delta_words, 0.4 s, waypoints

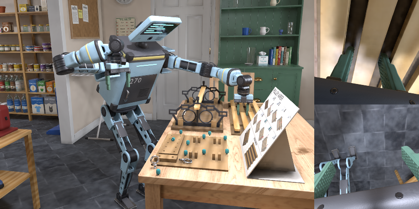R -204 243 1437, 0 100 0, -75 0 -66, 110. L 531 476 1710, 0 100 0, 98 0 -22, 41. Base. Camera 1250, 0 23 97, 100 2 0

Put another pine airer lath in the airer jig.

R right 0 L right 0 tipaway 0 close 40 B500500500
